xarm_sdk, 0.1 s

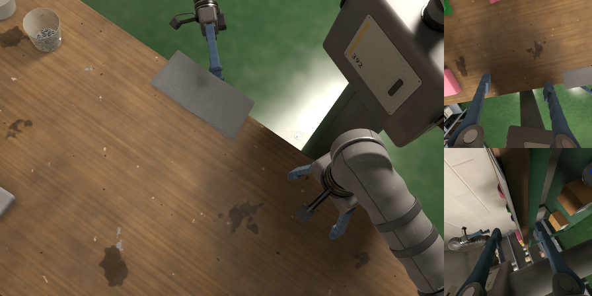R 310 -276 10, 36 91 -17, -23 -9 -97, 80. L 379 170 258, 0 0 -100, 3 -100 0, 124. Camera 775 247 1261, -27 -25 -93, -85 52 11
right.set_servo_cartesian([310.1, -275.6, 9.6, -100.2, 10.2, -23.6])
right.set_gripper_position(549)
left.set_servo_cartesian([379.4, 169.7, 257.9, 179.9, 0.0, 1.8])
left.set_gripper_position(850)

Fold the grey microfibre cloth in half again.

right.set_servo_cartesian([326.1, -258.5, 9.7, -100.5, 9.7, -24.6])
left.set_servo_cartesian([379.5, 169.8, 257.9, 179.9, 0.0, 1.8])
